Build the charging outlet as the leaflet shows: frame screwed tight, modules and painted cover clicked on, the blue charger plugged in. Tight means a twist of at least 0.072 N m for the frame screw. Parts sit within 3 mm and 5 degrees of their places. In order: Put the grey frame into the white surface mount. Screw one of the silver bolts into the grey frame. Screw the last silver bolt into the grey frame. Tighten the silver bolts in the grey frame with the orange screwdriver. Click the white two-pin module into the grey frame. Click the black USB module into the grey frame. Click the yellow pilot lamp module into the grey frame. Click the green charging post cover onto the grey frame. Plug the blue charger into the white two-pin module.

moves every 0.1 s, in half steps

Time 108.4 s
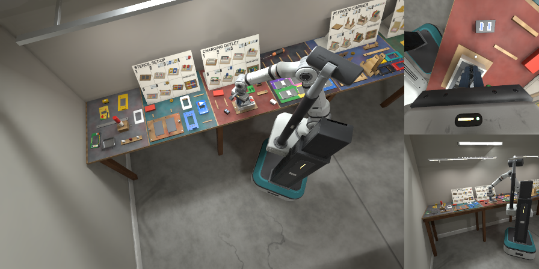C564 R535799448500600500434500575007e605685416

R500498500500622500500
R500498500500622500500
R500498500501620502500
R500498500501620502500
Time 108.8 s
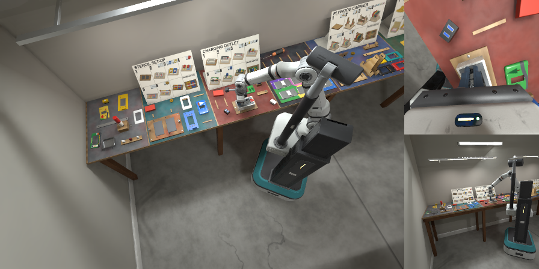C564 R535799448500600500511500599007e605685416

R500498500500620500500
R500498500498622501500
R500498500499622503500
R500498500501622502500
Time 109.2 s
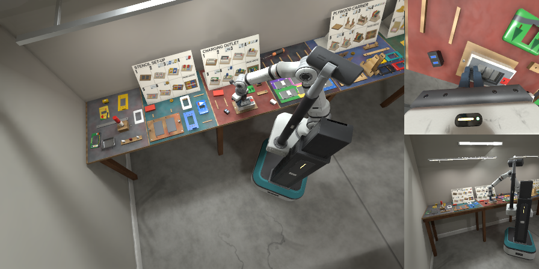C564 R535799448500600500581500558007e605685416

R500498500500620500500
R500498500500620500500
R500498500499620503500
R500498500501622502500
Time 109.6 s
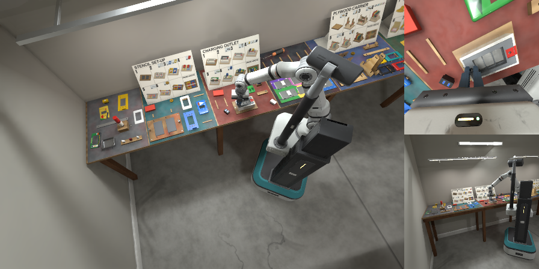C564 R535799448500600500598500479007e605685416

R500498500501622502500
R500498500500622500500
R500498500499620503500
R500498500501620502500
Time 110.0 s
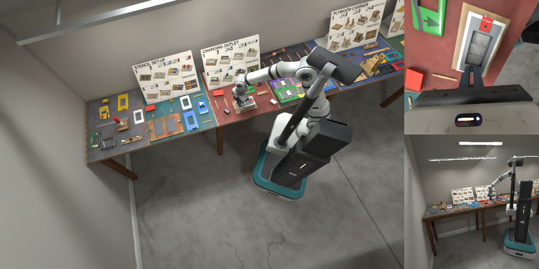C564 R535799448500600500550500413007e605685416

R500498500500622500500
R500498500500622500500
R500498500501596502514
R500498500501552502506
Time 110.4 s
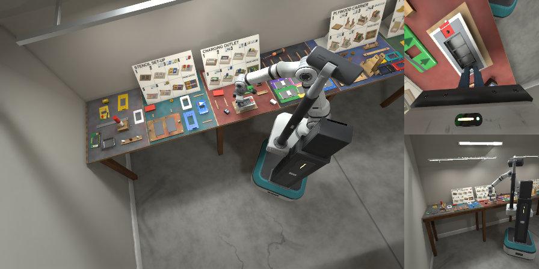C564 R535798448500600500479500402013e605685416

hold
hold
hold
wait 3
R500500500500454500500
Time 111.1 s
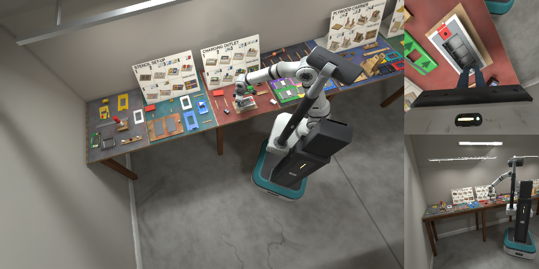C564 R535798448500600500477500403013e605685416

R500500500499406498500
R500500500499380498500
R500500500500380500500
R500500500500380500500
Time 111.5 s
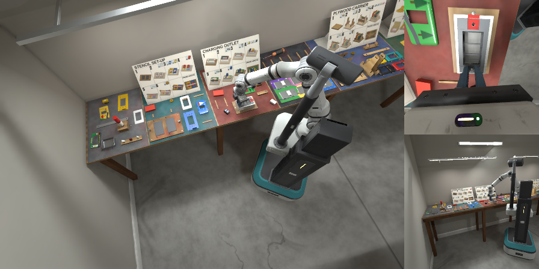C564 R535799448500600500546500411013e605685416

R500500500500380500500
R500500500500378500500
R500498500500378500500
R500498500502380499500
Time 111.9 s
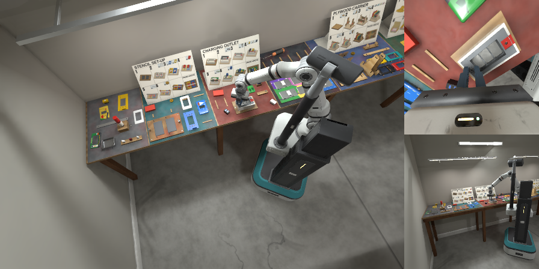C564 R535798448500600500597500475013e605685416

R500500500502380499500
R500500500499380498500
R502500499499380498500
R500500500500380500500
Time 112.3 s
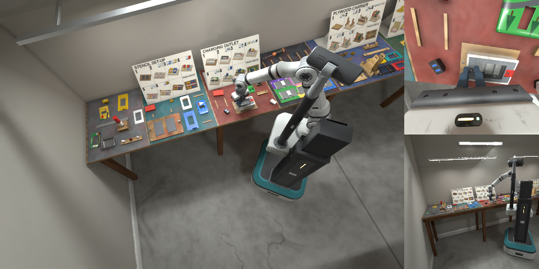C564 R535798448500600500584500555013e605685416

R500500500500378500500
R500500500502378499500
R500500500502380499500
R500498500500380500500
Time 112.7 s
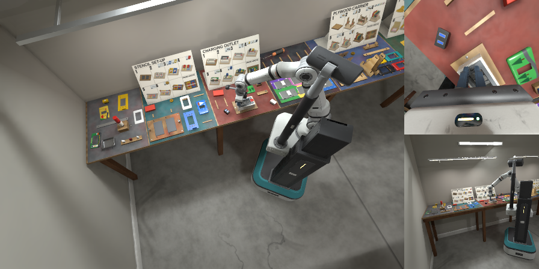C564 R535799448500600500515500599013e605685416

R500500500499380498500
R500500500499378498500
R500500500502378499500
R500498500500380500500
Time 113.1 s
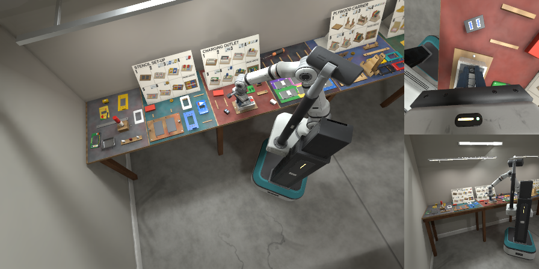C564 R535798448500600500436500577013e605685416

R500500500500380500500
R500500500500380500500
R500500500500378500500
R500498500500378500500
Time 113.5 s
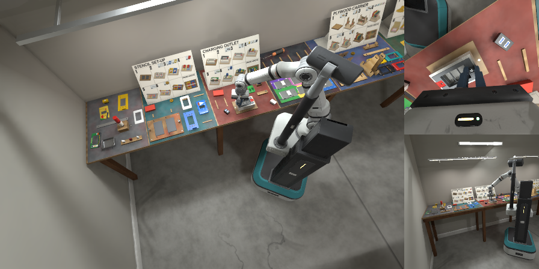C564 R535798448500600500400500505013e605685416

R500500500500380500500
R500500500500380500500
R500500500500388500500
R500500500500426500500
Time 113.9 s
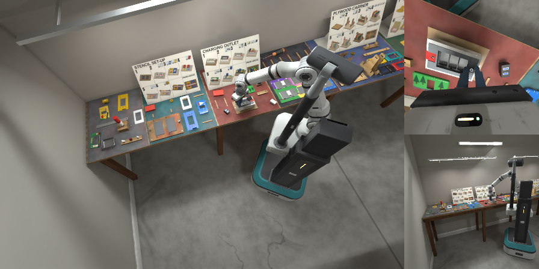C564 R535799448500600500429500430013e605685416

R500500500500468500500
hold
hold
hold
R500500500500500500487
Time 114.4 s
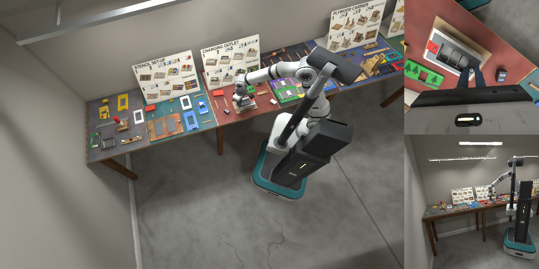C564 R535799448500600500439500421013e605685416

hold
hold
R500500500
R500500500500508500500
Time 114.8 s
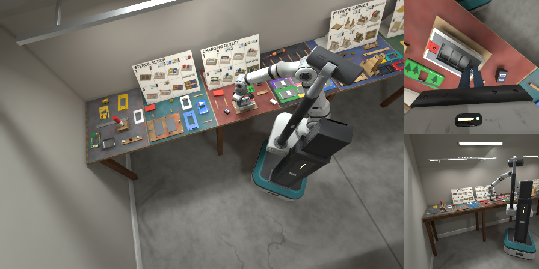C564 R535799448500600500439500421008e605685416

R500500500500548500500
R500500500501590502500
R500500500501614502500
R500500500500620500500
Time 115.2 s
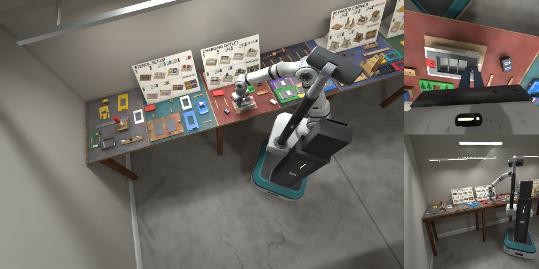C564 R535799448500600500408500460008e605685416

R500500500500622500500
R500500500500622500500
R500500500501620502500
R500500500501620502500
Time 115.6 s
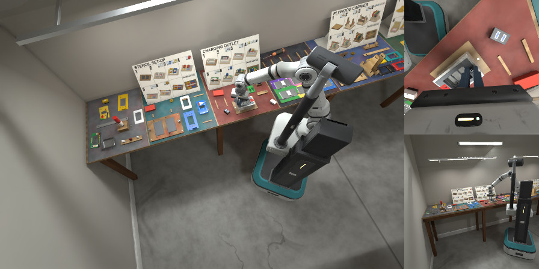C564 R535799448500600500409500542008e605685416

R500500500501620502500
R500500500498622501500
R500500500498622501500
R500500500500622500500
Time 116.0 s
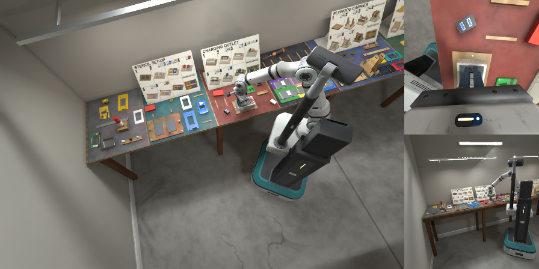C564 R535799448500600500470500595008e605685416

R500500500500620500500
R500500500500622500500
R500500500501622502500
R500500500501622502500
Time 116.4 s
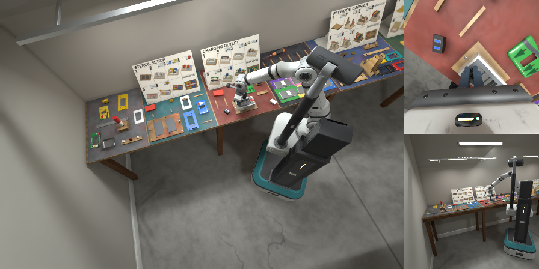C564 R535799448500600500551500586008e605685416

R500500500501620502500
R500500500500622500500
R500500500500622500500
R500500500501622502500
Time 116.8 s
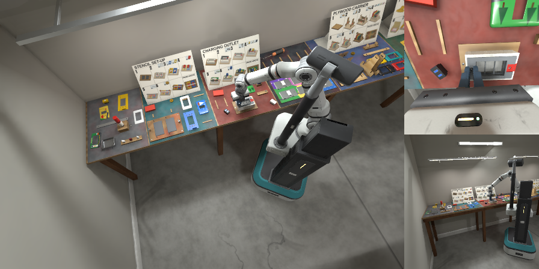C564 R535799448500600500598500520008e605685416

R500500500501620502500
R500500500501620502500
R500500500500622500500
R500500500498622501500
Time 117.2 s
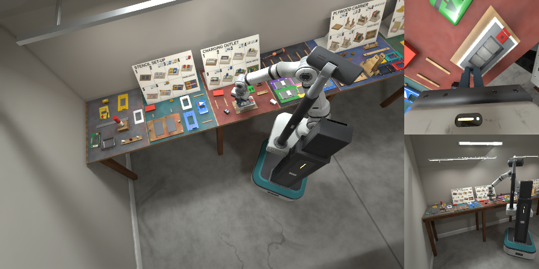C564 R535799448500600500580500441008e605685416

R500500500498620501500
R500500500501620502500
R500500500500620500500
R500500500500614500515
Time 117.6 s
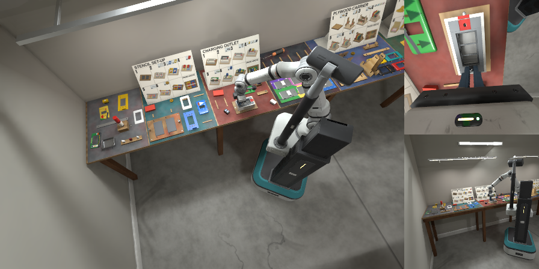C564 R535799448500600500510500401008e605685416

R500500500500576500505
hold
hold
hold
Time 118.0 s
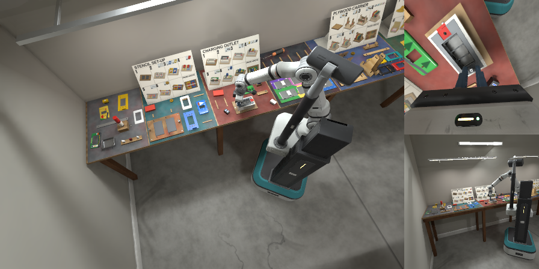C564 R535799448500600500477500403013e605685416

hold
hold
hold
R500500500500454500500
R500500500500408500500
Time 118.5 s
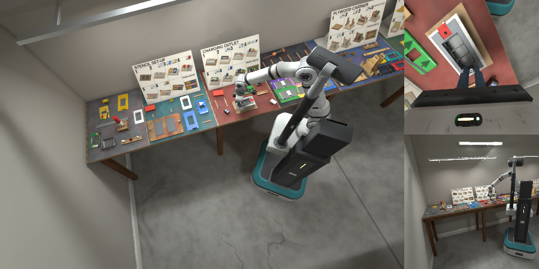C564 R535799448500600500486500401013e605685416

R500500500500382500500
R500500500500380500500
R500500500500378500500
R500500500500378500500
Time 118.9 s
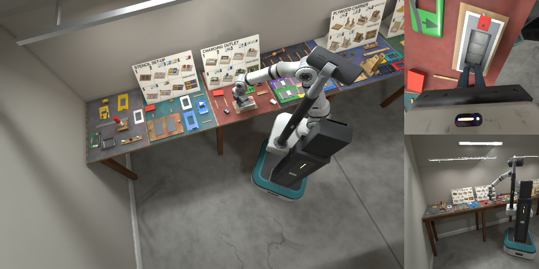C564 R535799448500600500564500423013e605685416

R502500499502380499500
R503500501502380499500
R500500500499380498500
R500500500499378498500
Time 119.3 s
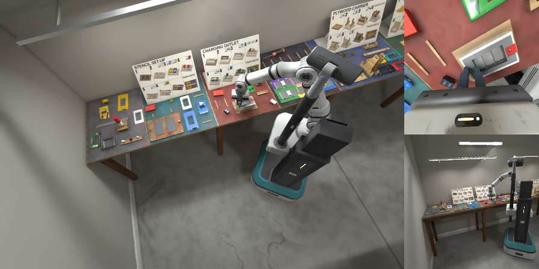C564 R536799448500600500600500495013e605685416

R500500500500378500500
R500500500500378500500
R500500500502380499500
R500500500502380499500
